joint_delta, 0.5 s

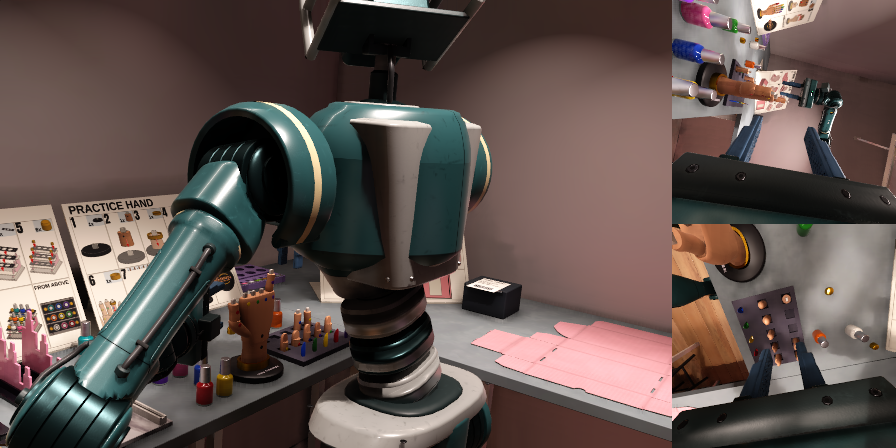R joints 108 61 -119 113 -86 75 -42, 414 -284 184, 0 0 -100, 100 2 0, 32. L joints -13 52 -36 130 137 -16 -18, 291 43 182, 38 -93 0, 0 0 100, 56. Torso joints 452. Base. Camera -479 772 527, 58 -79 -18, -79 -60 7

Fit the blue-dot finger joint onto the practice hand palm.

R411522476401456419396500 L500500501500500500499500 B500500500
